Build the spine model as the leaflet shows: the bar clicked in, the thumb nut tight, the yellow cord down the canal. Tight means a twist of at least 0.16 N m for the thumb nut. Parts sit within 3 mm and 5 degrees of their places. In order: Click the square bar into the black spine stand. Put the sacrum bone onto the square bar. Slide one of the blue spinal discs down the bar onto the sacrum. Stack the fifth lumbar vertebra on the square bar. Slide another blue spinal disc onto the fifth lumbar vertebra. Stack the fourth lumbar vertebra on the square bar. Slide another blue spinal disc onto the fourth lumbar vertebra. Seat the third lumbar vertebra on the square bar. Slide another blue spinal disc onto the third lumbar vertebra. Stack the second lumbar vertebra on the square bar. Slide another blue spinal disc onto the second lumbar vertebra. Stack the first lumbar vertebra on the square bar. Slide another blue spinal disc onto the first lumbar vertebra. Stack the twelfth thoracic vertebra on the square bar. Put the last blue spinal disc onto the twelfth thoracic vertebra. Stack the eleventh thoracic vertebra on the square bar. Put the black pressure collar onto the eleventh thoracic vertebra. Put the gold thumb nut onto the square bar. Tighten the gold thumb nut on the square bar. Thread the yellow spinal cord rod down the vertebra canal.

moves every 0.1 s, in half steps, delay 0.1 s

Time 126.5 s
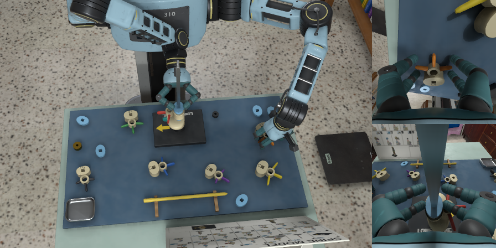C558 R500770426508550414400500490023t519480609i519519609m481522611r481478611e443689456 L574798421490598518412500452057t519537631i519463631m481463631r481537631e601727483

Rt500492504i500509504m500501500r500498501 Lt500488500i500512500m500512500r500488500
Rt500493503m500502500r500497501 Lt500488500i500512500m500512500r500488500
Rm500503501r500496501 Lt500488500i500512500m500512500r500488500
Ri500502501m500503501r500496501 Lt500488500i500511500m500512500r500488500
Rt500499500m500503502 Lt500488500i500511500m500512500r500488500
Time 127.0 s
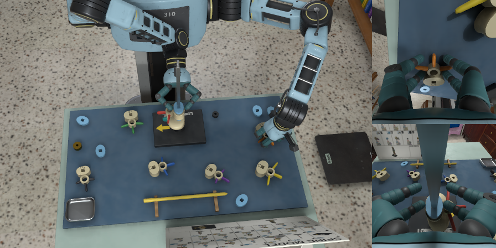C558 R500769426508550414400500490039t519473612i519528612m481525611r481475611e443689456 L574798421490598518412500452030t519523631i519476631m481476631r481524631e601727483

Rr500498501 Lt500495500i500511500m500511500r500489500
Rm500502501 Lt500495500i500504500m500506500r500495500
Li500504500m500500499r500500499
Lt500497499i500502499m500507497r500493497
Lt500493497i500511496m500516494r500485494
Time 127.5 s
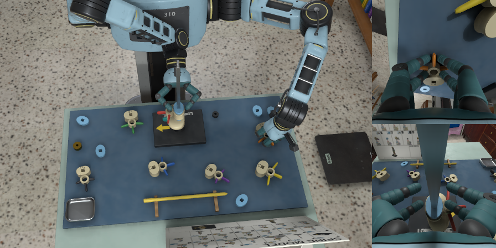C558 R500769426508550414400500490040t519472612i519528613m481528612r481472612e443689456 L574798421490598518412500452010t519512631i519486631m481481632r481518632e601727483

Lt500488494i500518491m500525489r500476490
Lt500486493i500522488m500530485r500471486
hold
Li500519490
hold
R497498504502500500500
R496492518512500502500 Lr500472485
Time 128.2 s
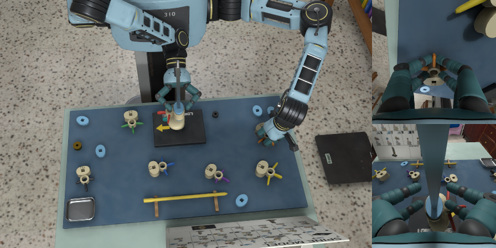C558 R500769426508550414400500490040t519472612i519528613m481528612r481472612e443689456 L574798422490598518412500452002t519509629i519491629m481484631r481516631e601727483

R495486538528500502500
R492478563546500504500
R487474579558500506500 L498494502
R477474568548500504500 L496476503
R462482541534498502500 L492452503
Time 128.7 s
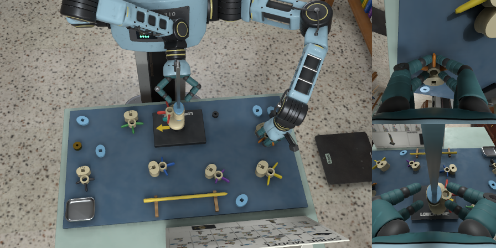C558 R499767434507567426400500490040t519472612i519528613m481528612r481472612e435688454 L574798421490598518412500452002t519509629i519491629m481484631r481516631e601727483

R434506497528496504500 L476420501500508500500
R403534459534494504500 L454396498500518500500
R380554432542492506500e341556465 L428378494502540498500e474450470
R367564420548492506500 L408374494502558498500e461442457
R366566418549490509500 L398372494502572498500e452436449
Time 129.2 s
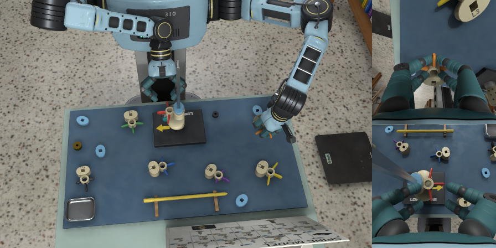C558 R486770434507583445401500487040t519472612i519528613m481528612r481472612e413692448 L568783421491598518408499460002t519509629i519491629m481484631r481516631e599723483

R366568418549490509500 L395372498502578500500e444438448
R368568418549490511500 L395372502502580500500
R368568416549490511500 L392374506502580500500
R368566416547490512500 L392374508502580500500
R373564421543490512500 L393374512502580500500e416424467
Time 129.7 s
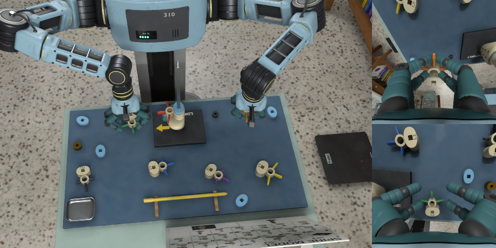C558 R461782419505597475402500481040t519472612i519528613m481528612r481472612e385709449 L550760420502598520400500506002t519509629i519491629m481484631r481516631e589710473

R394554433531492508500 L395374514502580500500e405404485
R418542451519496507500 L397374519500580500500e395396502
R449524471508498503500 L400374521500580500500e391404512
R476510487 L402374523500578502500e389416517
L406374526500578500500e391430518
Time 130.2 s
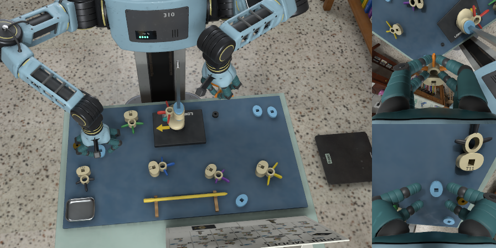C558 R438795405501600501403501475040t519472612i519528613m481528612r481472612e378719449 L527732423514598516422501563002t519509629i519491629m481484631r481516631e570692470

L408378526500578500500t500489495i500518491e385436527
L401388529500578500500e372440539
L393404528500576500500e358446552
L383438527500564500500e366468539
L386472521500548500500e389490517
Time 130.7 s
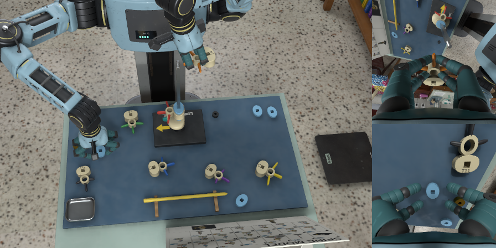C558 R437795404500600500403501475040t519472612i519528613m481528612r481472612e378719449 L507708428520598507467500594002t519509629i519491629m481484631r481516631e546679477

L408510512500530500500e425504500
L437530506
L467530502
L488518502
hold
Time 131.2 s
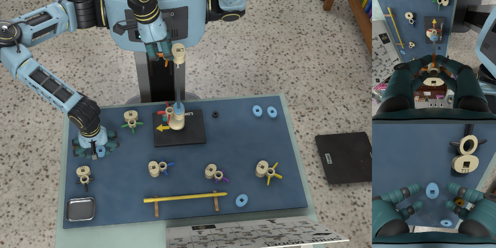C558 R437795404501600500403501475040t519472612i519528613m481528612r481472612e378719449 L489707430522598502489500599002t519509629i519491629m481484631r481516631e530677479

hold
hold
L502500502m500529484r500472485
hold
hold
R506498503 L506500503
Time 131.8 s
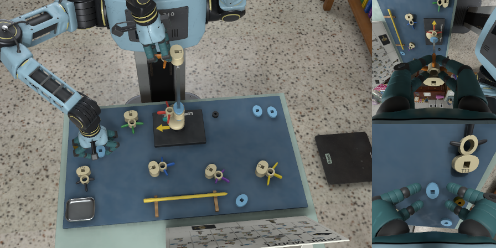C558 R437795404501600500403501475040t519472612i519528613m481528612r481472612e378719449 L488708430521598502489500599002t519509629i519491629m481484631r481516631e530678479

hold
L506500503
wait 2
R502498502
hold
R502504502t500500499i500500499r500500499 L503502504
R504520501500502502500 L503506504498500502500
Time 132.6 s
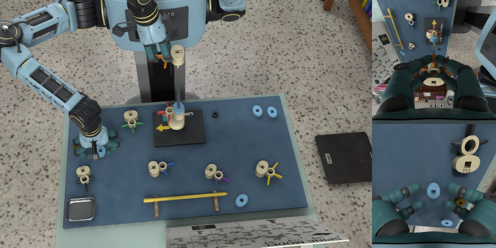C558 R437795404501600500403501475040t519472612i519528613m481528612r481472612e379719449 L489708430521598502489500599002t519509629i519491629m481484631r481516631e531677479

R504536501 L503514504
R504544499 L503522504
R504544501498502500500 L503530504
R502538500498502500500 L503534504
R502530502 L502536502
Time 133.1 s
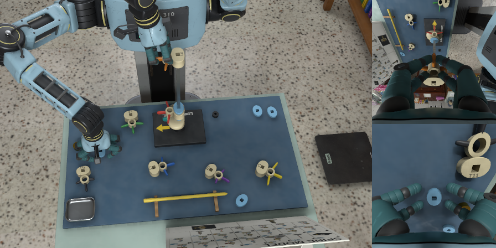C558 R438802404500600500403500476038t519473611i519527612m481528612r481473611e380721447 L489712430520598501489501599002t519509629i519491629m481484631r481516631e533677480

L502538502e508500499
L502540502e508500499
L504544503
L504556503e522508485
L502580502i500517492m500530484r500471485e527514475
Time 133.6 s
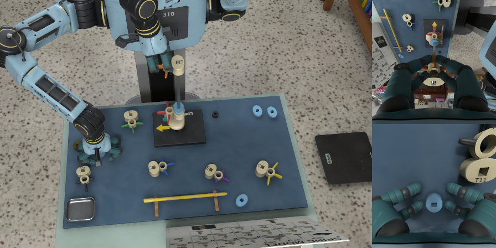C558 R438805403500600500403500477038t519473611i519527612m481527612r481473611e381722446 L489720430521598501489501599002t519509629i519491629m481484631r481516631e535677480

L502604502e526516473
Rr500499500 L502620502e518516474
Rr500499501 L502628502e509516475
L502630502e502518472
L502626502e498518471
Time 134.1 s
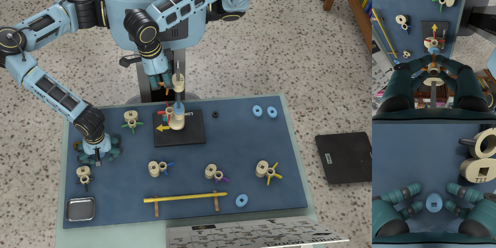C558 R438805403500600500403500477038t519473611i519527612m481527612r481473611e381722446 L489741430521598501489501599002t519509629i519491629m481484631r481516631e539679475

L502612502e494520473
Re504496499 L502592502e493518475
L502568502e494514481
L502544502
hold
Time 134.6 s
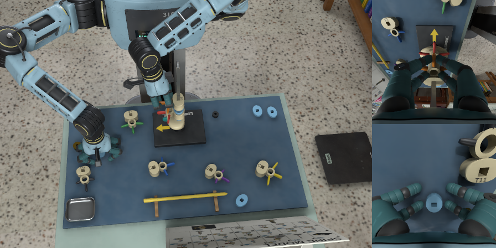C558 R438805403500600500403500477038t519473611i519527612m481527612r481473611e381722446 L489763430521598502489501599002t519509629i519491629m481484631r481516631e538683470

Lt500490496
hold
Rr500498501
hold
Rt500502498i500498498m500498498r500501499 L502500502t500491496i500514493m500526487r500475488
Rt500510498i500490498m500490498r500510498 Lt500496499i500506498m500511496r500489496
Rt500510498i500490498 Lt500501500i500499500m500499500r500501500
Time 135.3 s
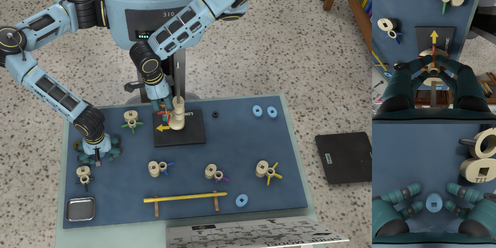C558 R438805403500600500403500477038t519473611i519527611m481527612r481473611e381722446 L489766430520598501489501599002t519509629i519491629m481484631r481516631e537684469

Rt500506499i500493499m500493499r500507499 Lt500503500i500497500m500497500r500503500
Rt500500498i500499497m500498497r500502497 Lt500505500i500496500m500496500r500505500
Ri500500498m500498497r500503497 Lt500517501i500484501m500486500r500514500
Lt500525501i500475501m500476499r500525499
Ri500500499m500497498 Lt500521501i500478501m500479499r500520500
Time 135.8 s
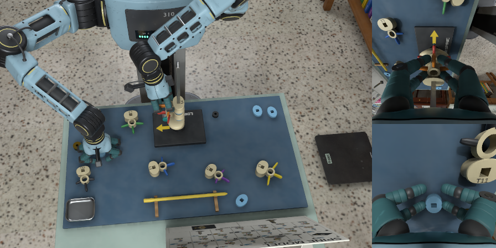C558 R438805404500600500403500477022t519481608i519519608m481522610r481477610e381722446 L489766430520598501489501599014t519516630i519485630m481478631r481522631e537684469

Rm500497498r500503498 Lm500491499r500509499
Lm500499500r500501500
Lr500498500
hold
Lm500501500
hold
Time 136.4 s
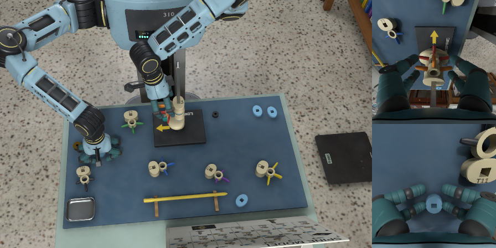C558 R438806404500600500403500477023t519480608i519519607m481522609r481478609e381722446 L489766430520598501489501599057t519537631i519464631m481463631r481537631e537684469

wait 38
L502498502
L492484501
L478466497
L481458475500494500500
L496464451500488500500
L533482432500470500500e499518478
L571500425500450500500e522524473
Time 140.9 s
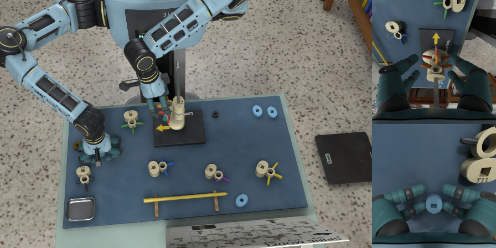C558 R438805404500600500403500477023t519480608i519519607m481522609r481478609e381722446 L486760427520598502486501599057t519537631i519464631m481463631r481537631e535684468

R502494500 L592512430500432500500e547532466
R502488502 L599518435500424500500e566546456
R502478502 L599520440498420500500e575558453
R502472502 L596522442498420500500e572560459
R502456502 L596522444498420500500e569562465
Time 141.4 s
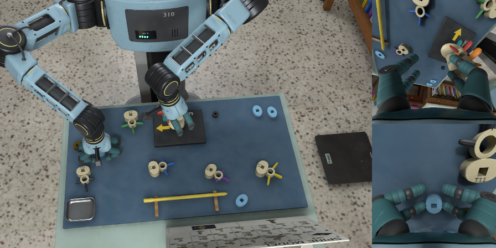C558 R438804403500600500403500477023t519480608i519519607m481522609r481478609e381721446 L502762412517598511446500584057t519537631i519464631m481463631r481537631e544691461

R505438505 L596522446500420500500e556554473
R519410509500504500500 L596522448500420498500e552556477
R532390516500510500500 L595522450500420498500e545550482
R547374522500520500500 L595524452498420498500e541550483
R559368526502530500500 L595526456498420500500e540548487
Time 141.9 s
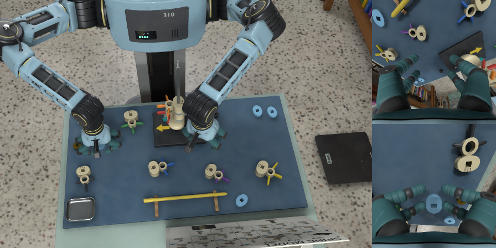C558 R440791404500600499402500479023t519480608i519519607m481522609r481478609e380716449 L521766401508598519409500541057t519537631i519464631m481463631r481537631e557703455

R567366529502536500500 L594528458498420500500
R571366530502540500500 L592528460500420500500
R570366532502540500500 L592530464500420500500e531548492
R570366532502542500500 L591530468500420500500
R570366534502542500500e565434509 L592534474498420500500
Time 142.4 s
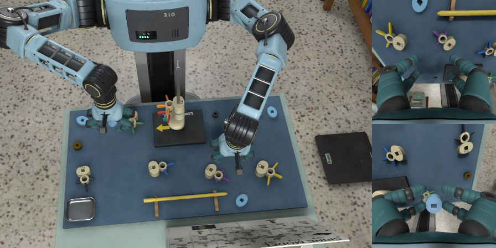C558 R453764409500600499400500503023t519480608i519519607m481522609r481478609e387705450 L540772391496598521401500485057t519537631i519464631m481463631r481537631e564712453

R570366534500542500500e569434513 L592536478498420498500e534542502
R570366536500540500500e575436516 L591540486498420498500e539540507
R570366536500540500500e578442518 L590542492500420498500
R570366534500540500500e584448519 L593546498500422500500
R570366534500540500500e590452522 L596548503500426500500
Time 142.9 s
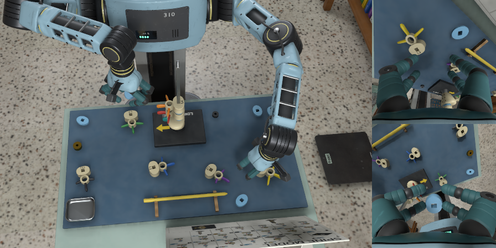C558 R467737415500600499405500531023t519480608i519519607m481522609r481478609e400692453 L558780386486598516425500434057t519537631i519464631m481463631r481537631e572720454

R576376536500540498500e598458525 L589540514498442500500e549530527
R583390541500540498500e605464526 L573528524498462498500
R593422545500534498500e608476522 L545514524
R601458546500528500500e605486518 L522504517
R589498540500518500500 L505498507500498500500
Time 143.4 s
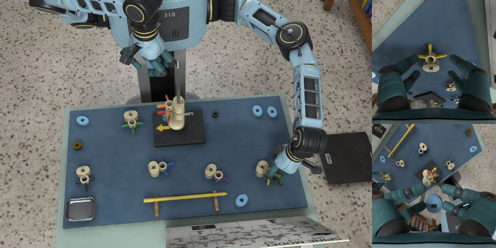C558 R483712422500600499417500556023t519480608i519519607m481522609r481478609e420683458 L575788388481598509455500411057t519537631i519464631m481463631r481537631e582724460

R569526529 L500498502
R540532517
R519522511500502498500
hold
R499502504
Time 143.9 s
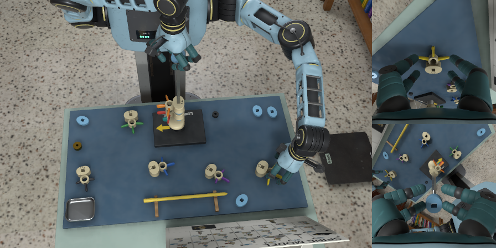C558 R497715428499600500422500562023t519480608i519519607m481522609r481478609e430683459 L576788389481598509456500410057t519537631i519464631m481463631r481537631e583724460

hold
hold
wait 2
R494498501 L494496503
hold
R494500501
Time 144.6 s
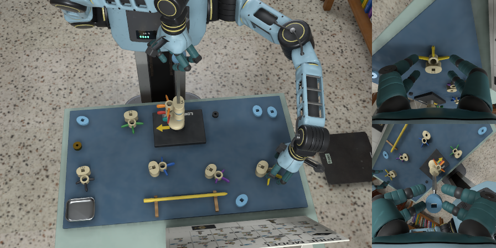C558 R497715428500600500422500563023t519480608i519519607m481522609r481478609e430683459 L576788389481598509456500410057t519537631i519464631m481463631r481537631e583724460

L496496501
R496500503
hold
hold
hold
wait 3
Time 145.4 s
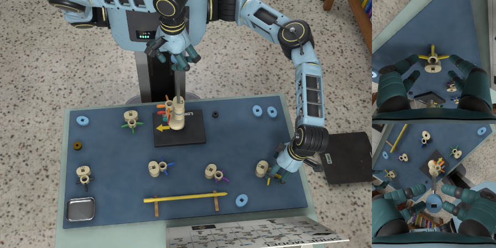C558 R496715428500600500422500563023t519480608i519519607m481522609r481478609e430683459 L575787389481598509456500410057t519537631i519464631m481463631r481537631e582724460

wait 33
R496506499
R496514499500498498500
R496522497
R496524499
R498528502
R497532504
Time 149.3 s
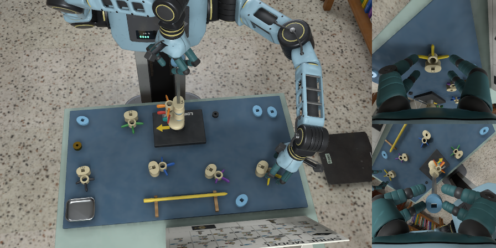C558 R496719427500600500422500562023t519480608i519519607m481522609r481478609e428683458 L575787389481598509456500410057t519537631i519464631m481463631r481537631e582724460

R497534504
R496532501
R496522501
hold
hold
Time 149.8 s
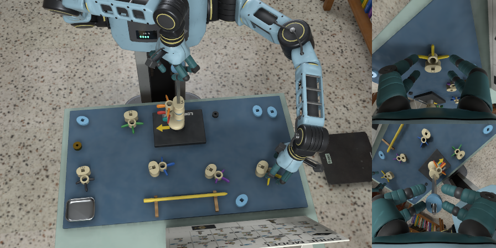C558 R496725427500600500421500562023t519480608i519519607m481522609r481478609e426684456 L575787389481598509456500410057t519537631i519464631m481463631r481537631e583724460

hold
hold
hold
hold
hold
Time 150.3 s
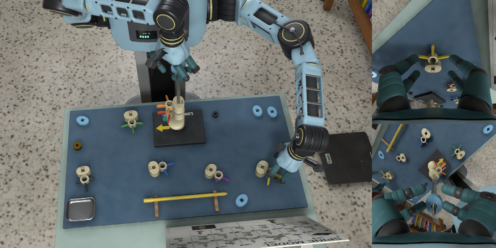C558 R496725427500600500421500562023t519480608i519519607m481522609r481478609e426684456 L575787389481598509456500410057t519537631i519464631m481463631r481537631e582724460

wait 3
Rt500499501i500502501m500499500r500501500
Rt500495503i500505503m500502502r500498502
Rt500493504i500508504m500505503r500495503
hold
Rm500505502r500496502
Rm500502501
Rt500499500m500501500r500499500
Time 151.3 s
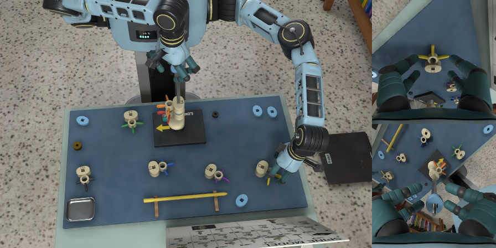C558 R496725427500600500421500562037t519473612i519527611m481527612r481473612e426684456 L575787389481598509456500410057t519537631i519464631m481463631r481537631e582724460

hold
R498496502489500507500
R498494502478500515500
R497492504464502528500
R497490504455502536500
R497490504448502542500e560474562
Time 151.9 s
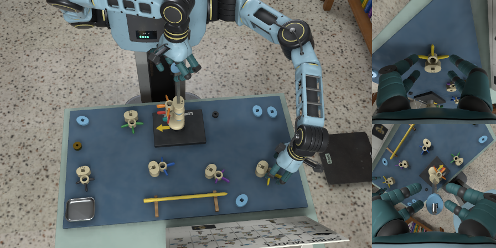C558 R496724427491599488422501562038t519473612i519527611m481527612r481473611e429682459 L575787389481598509456500410057t519537631i519464631m481463631r481537631e583724460

R499490504444500543500
R499490504444500545500
R499488506444500545500 L498498502
R499490506444500545500e560498546
R499490506446500543500e556506538
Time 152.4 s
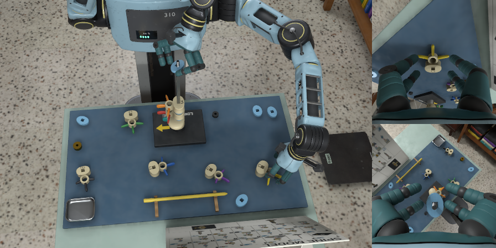C558 R496722426462580453422500562038t519473612i519527611m481527612r481473611e441678472 L575787389481598509456500410057t519537631i519464631m481463631r481537631e582724460

R499492506451500538500e549510523
R499494506462500529500e538510517
R499496504
hold
hold
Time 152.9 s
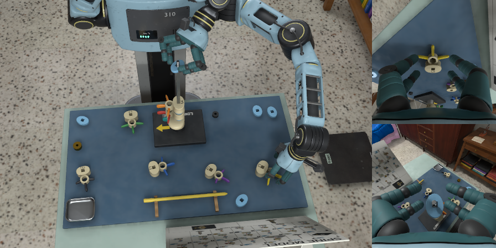C558 R496720427448554434422500562038t519473612i519527611m481527612r481473611e450679477 L575787389481598509456500410057t519537631i519464631m481463631r481537631e582724460

hold
Rt500503498i500497498m500497498r500503498 L497514504
L497530506
Rt500503498m500497498r500503498 L497546508500498498500
Rt500503499i500497499m500497499r500503499 L497552510
